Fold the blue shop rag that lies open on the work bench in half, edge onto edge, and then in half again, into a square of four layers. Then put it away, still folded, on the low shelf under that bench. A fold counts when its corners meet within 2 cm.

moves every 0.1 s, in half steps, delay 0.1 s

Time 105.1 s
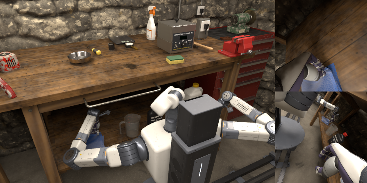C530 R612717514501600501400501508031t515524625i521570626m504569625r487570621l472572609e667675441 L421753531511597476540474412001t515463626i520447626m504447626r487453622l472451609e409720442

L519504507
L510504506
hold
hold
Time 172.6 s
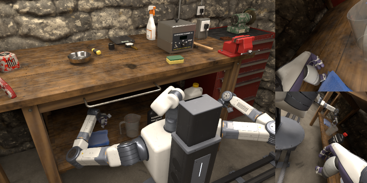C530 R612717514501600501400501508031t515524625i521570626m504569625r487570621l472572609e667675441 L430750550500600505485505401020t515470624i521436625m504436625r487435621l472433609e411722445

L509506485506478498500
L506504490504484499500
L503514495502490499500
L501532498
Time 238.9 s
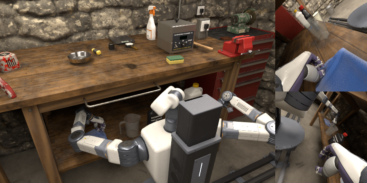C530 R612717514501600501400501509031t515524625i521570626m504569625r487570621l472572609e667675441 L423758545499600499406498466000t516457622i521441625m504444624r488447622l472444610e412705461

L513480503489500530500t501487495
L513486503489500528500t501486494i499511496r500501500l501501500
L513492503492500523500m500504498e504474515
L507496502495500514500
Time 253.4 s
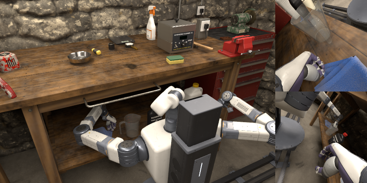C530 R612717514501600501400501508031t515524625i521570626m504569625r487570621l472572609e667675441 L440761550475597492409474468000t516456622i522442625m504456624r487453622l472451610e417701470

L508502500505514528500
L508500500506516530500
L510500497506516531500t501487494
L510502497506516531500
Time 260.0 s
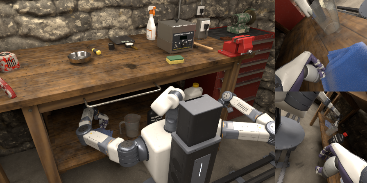C530 R612717514501600501400501508031t515524625i521570626m504569625r487570621l472572609e667675441 L427762557489599495411488456000t515465625i521450625m504451626r487453622l472451609e420704473

Lt503475491i499511496m500504497
hold
hold
Lt504479491i499509496
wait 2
L500494500t504479492m501505497
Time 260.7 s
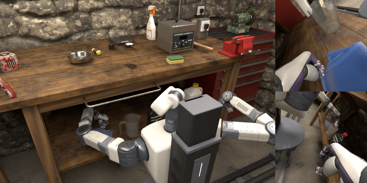C530 R612717514501600501400501508031t515524625i521570626m504569625r487570621l472572609e667675441 L427762557489599495411488456000t513460624i521454624m503450625r487453622l472451609e420704473

L500486500
L500478500500492500500
L500472500500484500500
L498472501500476500500t504489495i499501499m501499499r500494501l499494501
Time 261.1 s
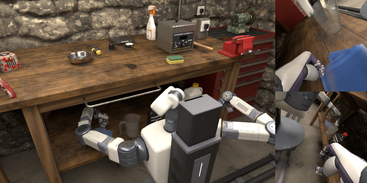C530 R612717514501600501400501509031t515524625i521570626m504569625r487570621l472572609e667675441 L427758557489599494413487452000t513458624i521454624m503451625r487453622l472451609e419703472

L499478502499470498500t503506500i501486503m500489500r499485501l498486501
L496482501499466498500t502518501i501479502m499483502r500482500l500479500
L496482501500464500500t502518501i500479501m500482501r500483499l501484500
L494484502500462500500r501490499
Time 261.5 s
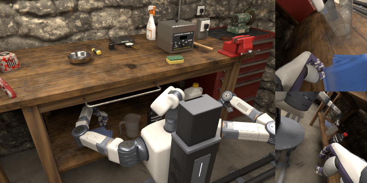C530 R612717514501600501400501509031t515524625i521570626m504569625r487570621l472572609e667675441 L426754557491599492425488435014t515468624i522440627m503438626r487438622l471434610e415701468

L494488502500462500500t500505500i499493499r500494500l501495499
L492492502500464500500m500498500r500497500e486486477
L492494502502464499500
L490494501502464499500
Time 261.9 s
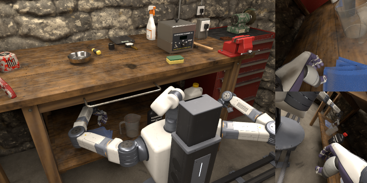C530 R612717514501600501400501509031t515524625i521570626m504569625r487570621l472572609e667675441 L425751558493599490445488417032t515477625i521430626m504430625r487429622l473427609e412699463

L492496500499462498500
L492496500499464498500
L492498502502464499500
L490498503502464499500
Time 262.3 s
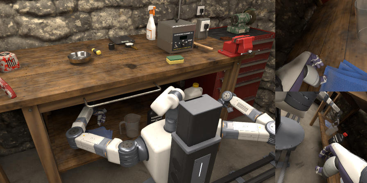C530 R612717514501600501400501509031t515524625i521570626m504569625r487570621l472572609e667675441 L423750558497599489469488406032t515477625i521430626m504430625r487429622l473427609e410698460

L490498501502462499500
L492498500500462500500e495484495
L494500500500464500500
L494500500500464500500
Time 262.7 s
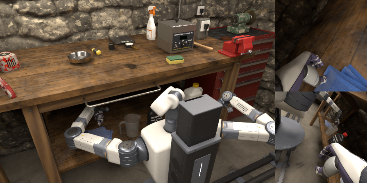C530 R612717514501600501400501509031t515524625i521570626m504569625r487570621l472572609e667676441 L422750558500599489496489401032t515477625i521430626m504430625r487429622l473427609e409696458

L494500500500462500500
L496502499500462500500
L498502501500464500500
L499504498500468500500
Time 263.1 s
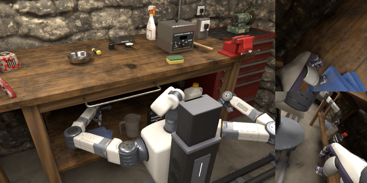C530 R612717514501600501400501509031t515524625i521570626m504569625r487570621l472572609e667676441 L421750558503599490522490403032t515477625i521430626m504430625r487429622l473427609e408694457

L499502498500472500500
L499502498500478500500
L500502500500486500500
hold
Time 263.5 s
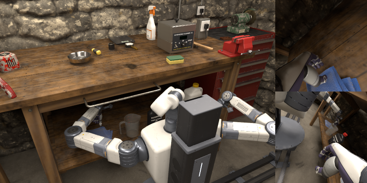C530 R612717514501600501400501508031t515524625i521570626m504569625r487570621l472572609e667676441 L420751558505600491540490409032t515477625i521430626m504430625r487429622l473427609e409694458

L500500500500498500500
hold
hold
L508502498496508501500
L517502495494518502500
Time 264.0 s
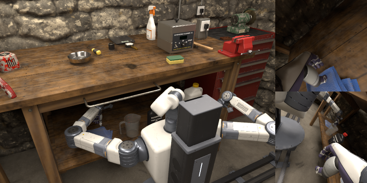C530 R612717514501600501400501508031t515524625i521570626m504569625r487570621l472572609e667676441 L420751558505599491541490410032t515477625i521430626m504430625r487429622l473427609e409694458

L525502491490528503500
L530502490488532503500
L532502489488536503500e505494511
L532504489488536503500e505492509
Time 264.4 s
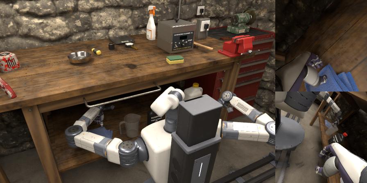C530 R612717514501600501400501508031t515524625i521570626m504569625r487570621l472572609e667676441 L425751556501599484525485405032t515477625i521430626m504430625r487429622l473427609e409694460

L530504488488536503500e505492509
L530508488489534505500
L530510488489536505500
L526516489487534506500
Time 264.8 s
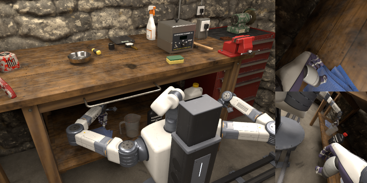C530 R612717514501600501400501508031t515524625i521570626m504569625r487570621l472572609e667675441 L431752553493597477501477403032t515477625i521430626m504430625r487429622l473427609e410693462

L520522490488530507500
L512526493489524507500
L509526494491520505500
L503520495493514504500
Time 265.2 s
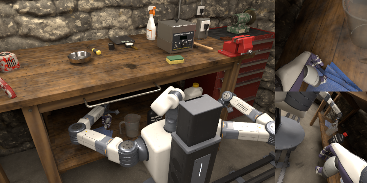C530 R612717514501600501400501509031t515524625i521570626m504569625r487570621l472572609e667675441 L435756551483594472481468407032t515477625i521430626m504430625r487429622l473427609e412694465

L501512498497508503500
hold
hold
hold
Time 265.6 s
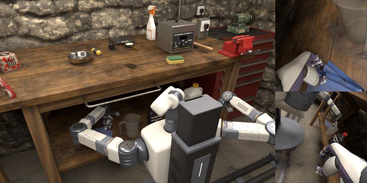C530 R612717514501600501400501508031t515524625i521570626m504569625r487570621l472572609e667675441 L435759550479593470475465410032t515477625i521430626m504430625r487429622l473427609e413695466

L502492499498500501500
L503482497
L506478490
L506484484
L507494481
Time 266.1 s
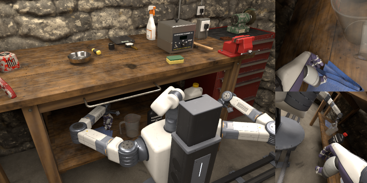C530 R612717514501600501400501509031t515524625i521570626m504569625r487570621l472572609e667675441 L436756549478593469475464410032t515477625i521430626m504430625r487429622l473427609e413694466

L509504485
L508512490
L507518496
L506516498
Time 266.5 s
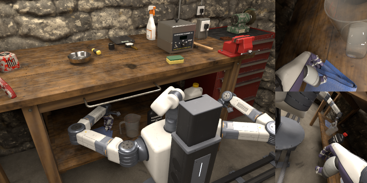C530 R612717514501600501400501509031t515524625i521570626m504569625r487570621l472572609e667675441 L438756546478593469475464410032t515477625i521430626m504430625r487429622l473427609e411694464

L504510501
L502506501
hold
L502496499
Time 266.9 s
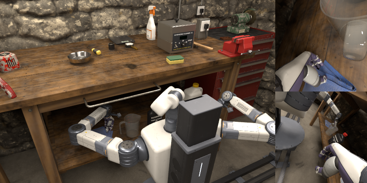C530 R612717514501600501400501509031t515524625i521570626m504569625r487570621l472572609e667675441 L439759546478593469475464410032t515477625i521430626m504430625r487429622l473427609e412695464

L500488500500498500500
L493470506501492498500e498480499
L485458512505486495500
L476462517509478494500
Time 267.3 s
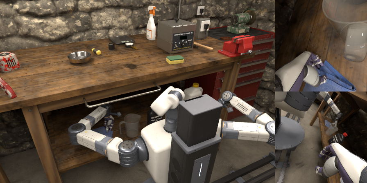C530 R612717514501600501400501509031t515524625i521570626m504569625r487570621l472572609e667675441 L438756546480593469477465409032t515477625i521430626m504430625r487429622l473427609e412693464

L472480518510470491500
L470488520512466491500
L472494520514466492500
L474496517514468492500
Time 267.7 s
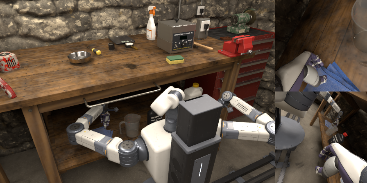C530 R612717514501600501400501508031t515524625i521570626m504569625r487570621l472572609e667675441 L433751550491596473494472404032t515477625i521430626m504430625r487429622l473427609e410692462

L472496518512468493500
L469496516511466495500
L469498516510466497500
L471502514508470498500
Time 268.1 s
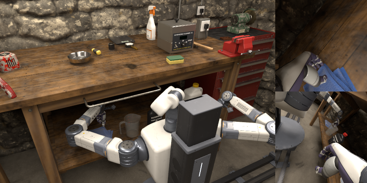C530 R612717514501600501400501509031t515524625i521570626m504569625r487570621l472572609e667675441 L428750555502598481516481403032t515477625i521430626m504430625r487429622l473427609e409693460

L474504511504474499500
L479504508502482501500e501492504
L485502506501488502500e502490506
L493500504500492500500e503500503
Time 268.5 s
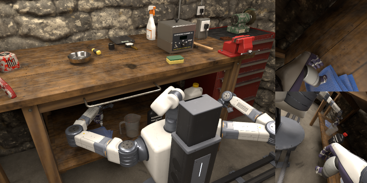C530 R612717514501600501400501509031t515524625i521570626m504569625r487570621l472572609e667675441 L423750557505599485534484407032t515477625i521430626m504430625r487429622l473427609e410693460

Re500496500 Le502502501
hold
hold
hold
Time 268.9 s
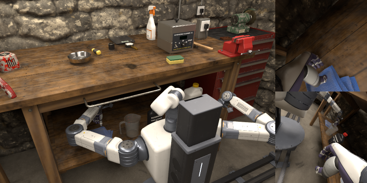C530 R612717514501600501400501508031t515524625i521570626m504569625r487570621l472572609e667675441 L422751558506599486537484408032t515477625i521430626m504430625r487429622l473427609e410693461

hold
L500510500
L498528501
L498540501
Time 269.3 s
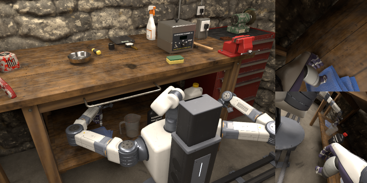C530 R612717514501600501400501509031t515524625i521570626m504569625r487570621l472572609e667675441 L422751558506599486537485408032t515477625i521430626m504430625r487429622l473427609e410693461

L500540500501502502500
L499534498
L499526498
L500518500
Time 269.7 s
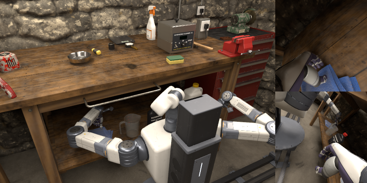C530 R612717514501600501400501508031t515524625i521570626m504569625r487570621l472572609e667675441 L421759558505599486536485408032t515477625i521430626m504430625r487429622l473427609e410697461

L502512499
L502508499
L499506498
L499508498t500494500i500506500m500505500r500505500l500505500
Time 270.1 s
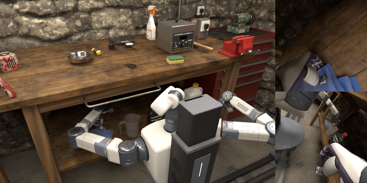C530 R612717514501600501400501508031t515524625i521570626m504569625r487570621l472572609e667675441 L421761558505599486536485408032t515477625i521430626m504430625r487429622l473427609e411698461

hold
Lt500494500i500506500m500505500r500505500l500505500
L501508498t500494500i500507500m500505500r500505500l500505500
Lt501494500i500506500m500505500r500505500
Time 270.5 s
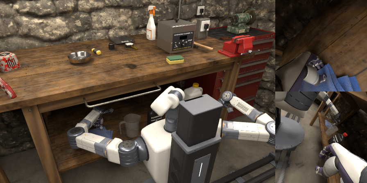C530 R612717514501600501400501508031t515524625i521570626m504569625r487570621l472572609e667675441 L421762558505599486536486408022t514472625i521436626m504435625r487434622l472432609e411698461

L501508498t501494500i500507500m500506500r500505500l500505500
Lt501493500i500507500m500506500r500506500l500504500
L499508498t500492499i500507499m500506499r500505500l500504500
L499510498t500491499i500507499m500506500r500506500l500504500
